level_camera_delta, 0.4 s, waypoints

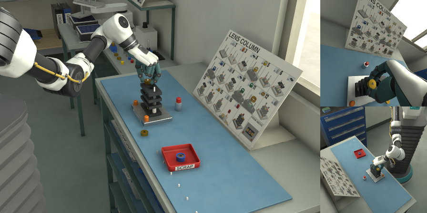R -39 585 1188, 0 100 0, 98 0 -21, 19, tips 13 28 124, 25 61 126, 6 64 125, -10 42 56, -22 42 51. Base. Camera 1593, 1 51 86, 100 -1 0

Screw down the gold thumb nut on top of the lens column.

R500500500500550500482t506509498i498495499m500495498r500500500l501500500 B500500500
